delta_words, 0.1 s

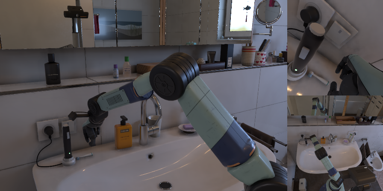R -233 448 963, 0 100 0, -52 0 86, 12, tips 17 28 106, 17 67 108, 6 43 74, -10 40 66, -21 39 59. Camera 501, 0 23 97, 100 0 0

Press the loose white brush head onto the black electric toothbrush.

R left 2 down 8 near 1 open 1t500500501i499500500m500500500r500500500l500500499
